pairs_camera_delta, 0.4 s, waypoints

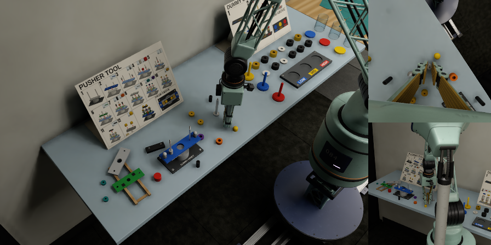R 187 -6 1524, 0 64 77, -7 77 -64, 14. Base. Camera 1197, 0 -64 -77

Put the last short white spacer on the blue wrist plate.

position x=-19 y=-27 z=-55 rotation rx=+0.0 ry=-6.4 rz=-7.5 grip=-14 | base forward=+0 left=+0 turn_left=+0.0
